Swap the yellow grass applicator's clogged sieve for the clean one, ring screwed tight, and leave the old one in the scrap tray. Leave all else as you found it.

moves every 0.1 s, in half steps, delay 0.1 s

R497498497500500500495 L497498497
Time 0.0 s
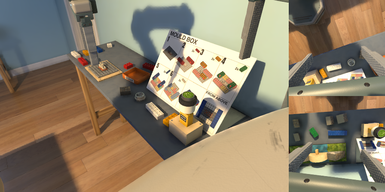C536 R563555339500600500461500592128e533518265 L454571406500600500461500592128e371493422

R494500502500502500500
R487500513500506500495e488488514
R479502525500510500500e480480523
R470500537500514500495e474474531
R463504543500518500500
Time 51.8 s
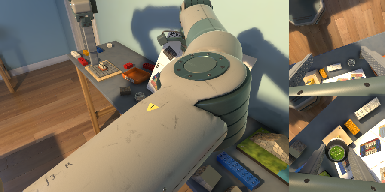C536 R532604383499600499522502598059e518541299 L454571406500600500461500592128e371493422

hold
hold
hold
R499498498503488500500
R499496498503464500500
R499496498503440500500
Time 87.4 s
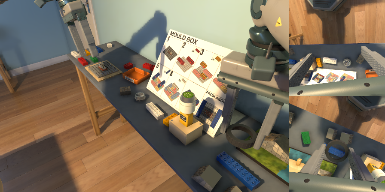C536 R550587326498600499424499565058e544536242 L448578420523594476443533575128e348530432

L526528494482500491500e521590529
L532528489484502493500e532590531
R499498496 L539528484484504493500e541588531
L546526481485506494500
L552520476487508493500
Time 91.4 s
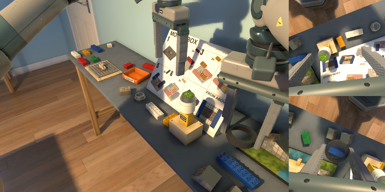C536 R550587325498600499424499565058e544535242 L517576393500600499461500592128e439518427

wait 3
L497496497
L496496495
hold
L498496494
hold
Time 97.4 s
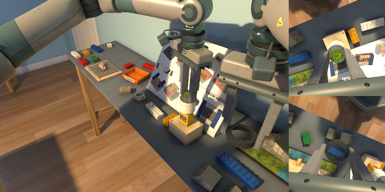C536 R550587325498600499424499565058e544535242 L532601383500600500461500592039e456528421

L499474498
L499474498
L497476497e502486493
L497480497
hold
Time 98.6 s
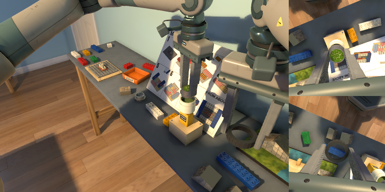C536 R550587325498600499424499565058e544535242 L532595383500600500461500592039e455525420

L479486525
L472486533
L466488540
L461490544
L455494549
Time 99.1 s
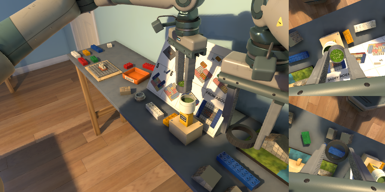C536 R550587325498600499424499565058e544535242 L527593389500600500461500592039e448525425

L451496554e450504530
L447498558
L444500561
L442502562
L440502566
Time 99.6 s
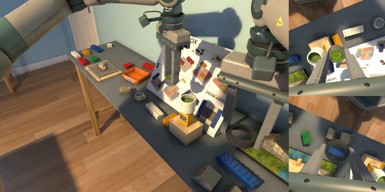C536 R550587325498600499424499565058e544535242 L519593400500600500461500592039e439526430

L439502567
L437502569e433514525
L440504569
L441504570
L443504569
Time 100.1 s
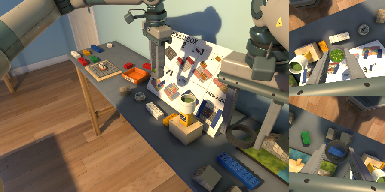C536 R550587326498600499424499565058e544535242 L507594414500600499461500592039e425529437

L445506569
L450508568
L453510569e453516512
L456512566
L456514563
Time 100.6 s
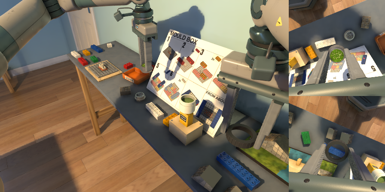C536 R550587326498600499424499565058e544535242 L497596430500600499461501592039e411533441

L461512560
L464512557
L469512551
L472512545
L477510539
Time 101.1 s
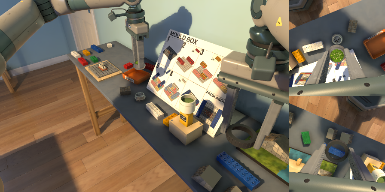C536 R550587326498600499424499565058e544535242 L490599442500600499461501592039e404537443

L479508532
L486504521
hold
hold
hold
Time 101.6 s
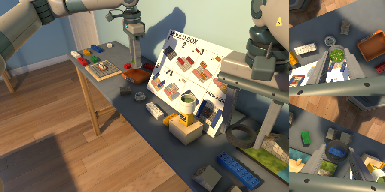C536 R550587326498600499424499565058e544535242 L487601448500600500461500592039e402538443

hold
L497500505e504494499
L495502517
L494504528
L492508537
L491512546
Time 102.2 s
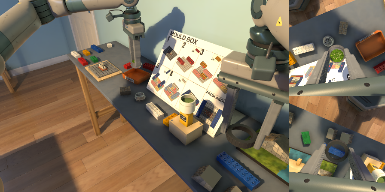C536 R550587326498600499424499565058e544535242 L486602451500600499461500592039e401538443

L490516552502500499500
L491520556
L491526559
L488528561
L486530562
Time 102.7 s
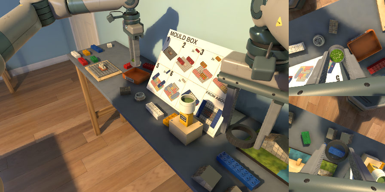C536 R550587326498600499424499565058e544535242 L485605461500600499461501592039e401540444

L486534562
L489536563e518510501
L490540562
L490540562
L490544562
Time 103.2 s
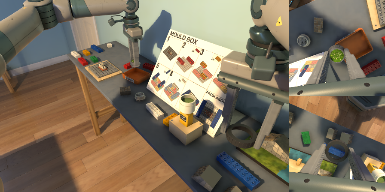C536 R550587326498600499424499565058e544535242 L483614475500600499461501592039e404543444

L491544559
L491548556
L492548547
L492550535
L493550523
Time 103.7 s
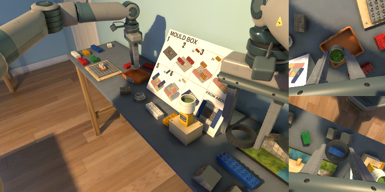C536 R550587326498600499424499565058e544535242 L482624487500600499461501592039e408548444

L494546512
L495544504
L496538501
L497532500
L497520500
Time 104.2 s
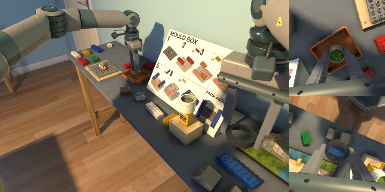C536 R550587326498600499424499565058e544535242 L481633489500600500461500592039e410552444

hold
hold
hold
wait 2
L499498496
L499500496
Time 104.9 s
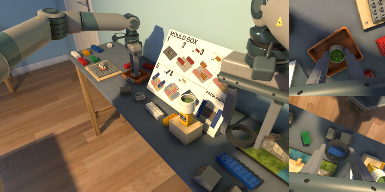C536 R550587326498600499424499565058e544535242 L481636489500600500461500592039e410553444

L500502497
L499504498e516498497
L499504498
L499504498
hold
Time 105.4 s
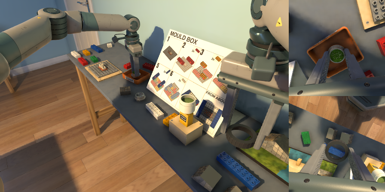C536 R550587326498600499424499565058e544535242 L481637489500600500461500592039e410552444

L500502497
L499502496
L499504496
hold
L499504498
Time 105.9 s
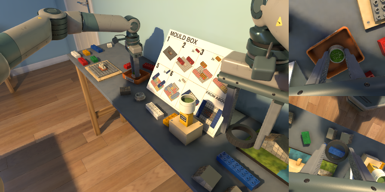C536 R550587326498600499424499565058e544535242 L481638489500600500461500592039e411553444

hold
L500504497
L500496497
hold
hold
hold
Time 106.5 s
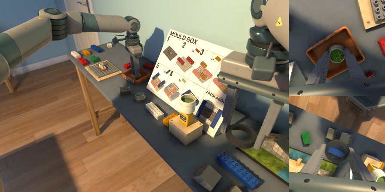C536 R550587326498600499424499565058e544535242 L482638489500600500461500592039e411553444

L497496497
hold
L497496497500500500516
hold
hold
hold
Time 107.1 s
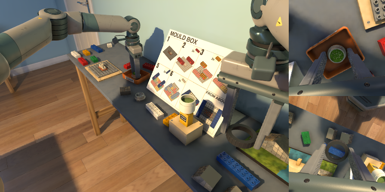C536 R550587326498600499424499565058e544535242 L481638489500600500461500592055e411553444

L500494497
L499486498
L499476498
L497466497
L497462497
L499462496
L499470496
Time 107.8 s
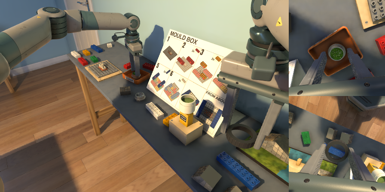C536 R550587326498600499424499565058e544535242 L481634489500600500461500592055e410551444

hold
L497490497
hold
hold
hold
hold
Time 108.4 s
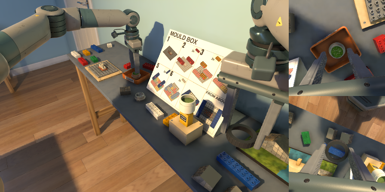C536 R550587326498600499424499565058e544535242 L481631489500600500461500592055e410550444

L499488493
L500480487
L501470479
L502466473
L503468469
L505474465
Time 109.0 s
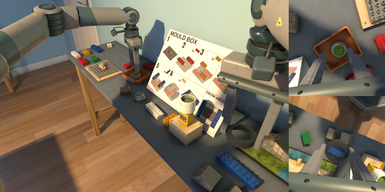C536 R550587326498600499424499565058e544535242 L482628487500600500461500592055e408549444

L506484459
L507492451
L506496444e493492501
L508496437
L511496430
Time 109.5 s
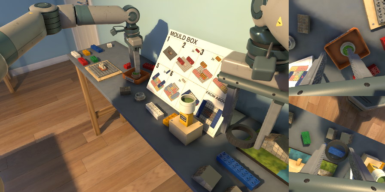C536 R550587326498600499424499565058e544535242 L483625479500600500461500592055e405548444

L511496424
L511496422
L510496420
L510496420
L510496420e504494499
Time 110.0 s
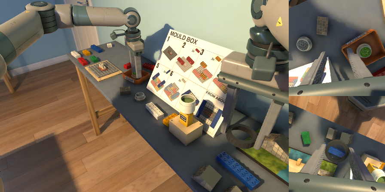C536 R550587325498600499424499565058e544535242 L485625465500600500461500592055e402547444

L510496420
L511496422
L511498427
L510504433
L508516440
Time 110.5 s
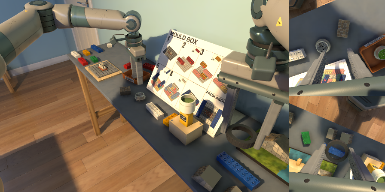C536 R550587325498600499424499565058e544535242 L487625448500600500461500592055e402546444

L506530447
L503538459
L503542472e517508499
L502540483
L502538490
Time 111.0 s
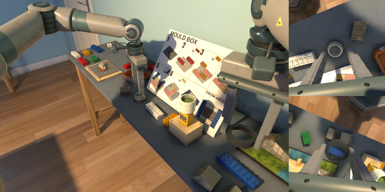C536 R550587326498600499424499565058e544535242 L488631440500600500461500592055e405547444

L499534496
L499530498
L500520500
hold
hold
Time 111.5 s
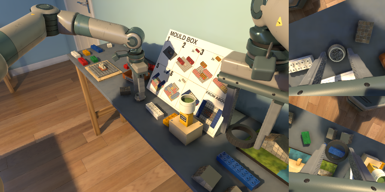C536 R550587326498600499424499565058e544535242 L488638440500600500461500592055e406549444

hold
hold
L499502496500500500496
L499506496
L499506496500500500496
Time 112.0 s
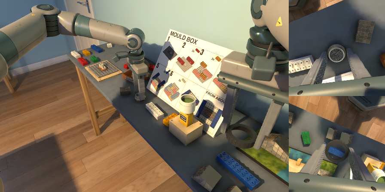C536 R550587326498600499424499565058e544535242 L488639440500600500461500592051e406550444

hold
L497500497500500500496
hold
L497498497500500500496
hold
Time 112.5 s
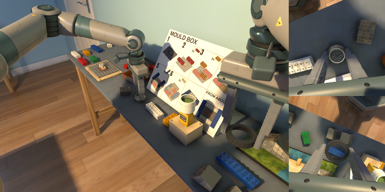C536 R550587326498600499424499565058e544535242 L488639439500600500461500592040e406550444

L500498497500500500496
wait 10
L499488498
L499478498
L499468496
L499462496
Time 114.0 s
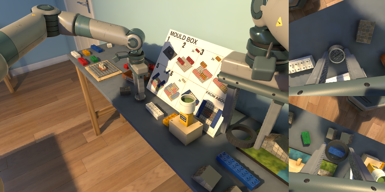C536 R550587326498600499424499565058e544535242 L488637439500600499461500592039e405549444

L501458494
L501456494
L504454492
L504450489
L507446484
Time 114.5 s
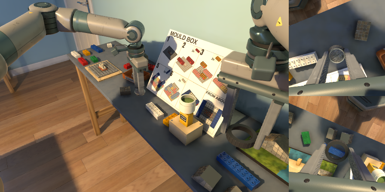C536 R550587326498600499424499565058e544535242 L489630439500600500461500592039e405547444

L511444478e515474496
L516442472
L521440468
L527440463
L531442459
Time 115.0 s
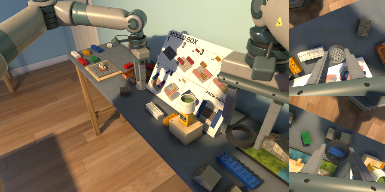C536 R550587325498600499424499565058e544535242 L492618433500600500461500592039e408542443

L532442457
L532446454
L534450452
L534452452
L536454448e549470484
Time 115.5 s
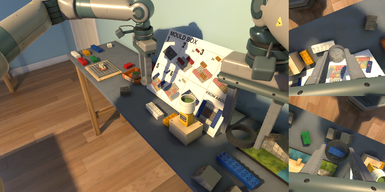C536 R550587326498600499424499565058e544535242 L499608425500600500461500592039e415537441

L537454447
L542456443
L546456442
L549458443
L548460441
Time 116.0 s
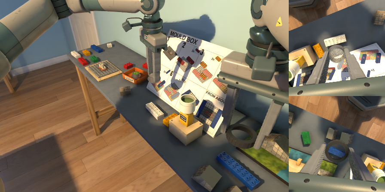C536 R550587326498600499424499565058e544535242 L506600415500600500461500592039e423532438

L548464441
L545468441e561476471
L545472441
L546476442
L545482444
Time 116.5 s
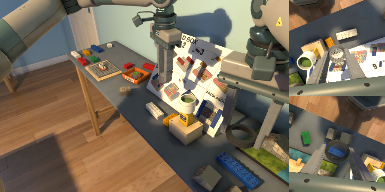C536 R550587326498600499424499565058e544535242 L516594404500600500461500592039e434527433

L543486442
L541490446
L540494447
L538498449e553492467
L540500450
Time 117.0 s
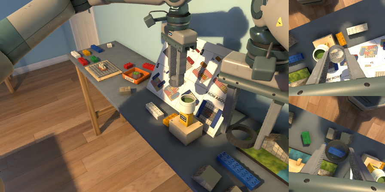C536 R550587325498600499424499565058e544535242 L525592392500600500461500592039e447525426

L536500456
L531498459
L524500466
L516504472
L509512480
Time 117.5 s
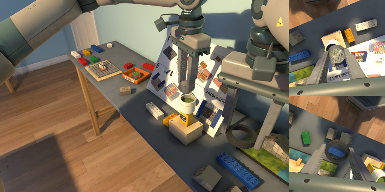C536 R550587325498600499424499565058e544535242 L531593385500600500461500592039e454524421

L506518485
L502516490
hold
hold
hold
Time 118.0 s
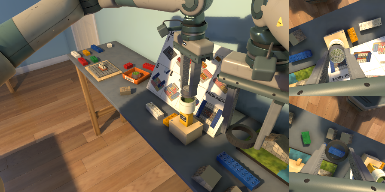C536 R550587325498600499424499565058e544535242 L532595383500600500461500592039e455525420

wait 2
L497504497
L497508497
L497512497
L500510497
L499508496
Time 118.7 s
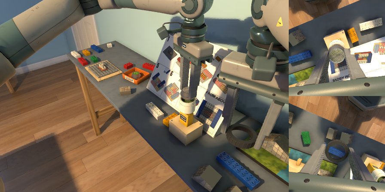C536 R550587325498600499424499565058e544535242 L532597383500600500461500592039e455526420

L499506496
L497506497
hold
L497504500
L497504500
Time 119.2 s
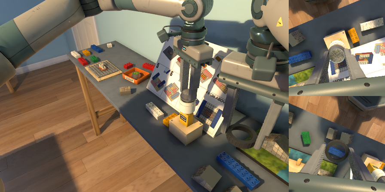C536 R550587325498600499424499565058e544535242 L532599382500600500461500592039e455527420

L500504500
L500504500
L499504498
L499504498
L499504498
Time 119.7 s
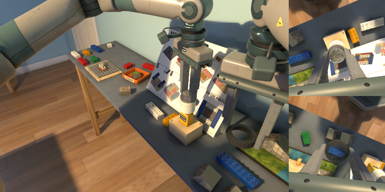C536 R550587325498600499424499565058e544535242 L532600383500600500461500592039e456528421

L499504498
L499504498
L497504497
L497504497
L497504497
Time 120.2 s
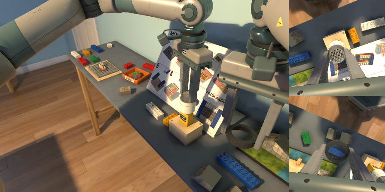C536 R550587325498600499424499565058e544535242 L532601383500600500461500592039e456528421

L499504498
L499504498
L499508498
L499498498
hold
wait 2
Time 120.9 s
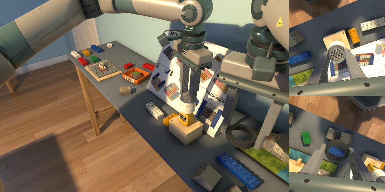C536 R550588325498600499424499565058e544535242 L532601383500600500461500592039e456529421

hold
hold
L499498498500500500517
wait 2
L497498497
L497494497
L497486497
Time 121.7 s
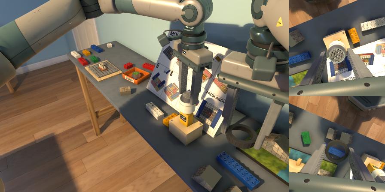C536 R550587325498600499424499565058e544535242 L532601383500600499461500592056e456529421

L499476498
L497468500
L496464498
L497464497
L497470497
